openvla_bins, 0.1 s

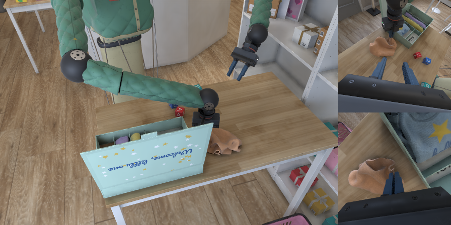R 158 101 1180, 4 73 68, -99 -7 13, 3. L 295 -166 1203, -46 88 13, -71 -45 53, 44. Base. Camera 962, -4 -73 -68

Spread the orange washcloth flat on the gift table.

127 128 128 128 128 128 1 128 128 128 128 128 128 101 128 128 128
